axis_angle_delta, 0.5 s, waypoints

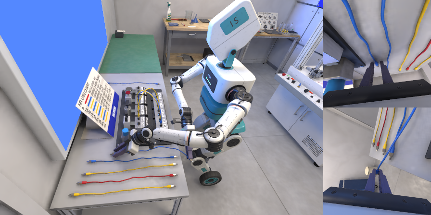R 330 385 31, 4 87 -49, 8 -49 -87, 12. L 732 318 17, 71 -6 -71, 8 100 0, 23. Base. Camera 587 862 816, -13 -75 -65, -99 12 6

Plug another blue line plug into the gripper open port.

right position: 0.0 0.0 0.0; rotation: 0.40 -0.54 -0.74 0.1; gripper: 0.0
left position: 0.0 0.0 -0.1; rotation: 0.69 0.49 -0.54 0.1; gripper: 1.6
base: 0.0 0.0 0.0
